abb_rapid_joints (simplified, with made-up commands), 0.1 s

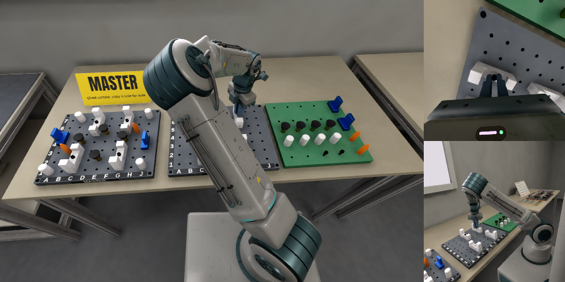R joints -49 49 -65 105 51 62 22, 554 33 63, 0 1 -100, -86 -51 -1, 10. Torso joints 493. Base. Head -1 54. Camera -4 149 644, 58 -1 -81, -1 -100 0
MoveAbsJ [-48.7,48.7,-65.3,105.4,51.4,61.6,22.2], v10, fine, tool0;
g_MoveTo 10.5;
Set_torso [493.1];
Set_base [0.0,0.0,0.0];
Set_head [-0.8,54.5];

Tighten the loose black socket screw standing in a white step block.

MoveAbsJ [-50.9,52.6,-70.2,105.5,56.0,65.0,45.5], v200, fine, tool0;
g_MoveTo 0.3;
Set_head [-1.0,54.4];
